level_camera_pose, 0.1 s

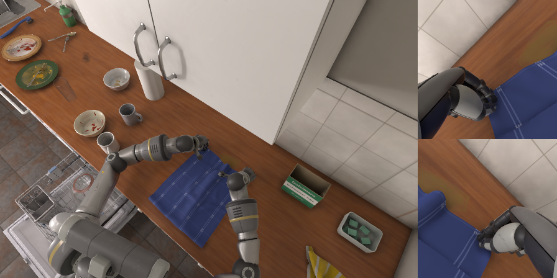R 141 1109 439, 0 100 0, 63 0 78, 0, tips 13 38 104, 21 44 106, 5 43 104, -8 34 50, -18 34 44. L -48 1108 595, 0 100 0, -62 0 -78, 0, tips 13 -34 103, 20 -44 105, 4 -45 104, -8 -34 50, -18 -34 46. Camera 1125, -1 86 51, 100 2 0
R535777360500600500563500578000t500500500i500500500m500500500r500500500l500500500 L488777399500600500438500422000t500500500i500500500m500500500r500500500l500500500

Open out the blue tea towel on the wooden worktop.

R535777360500600500563500578023t500483500i499514499m500515501r500499504l501498505 L488777399500600500438500422027t500515501i500485500m501485501r500501504l500500502
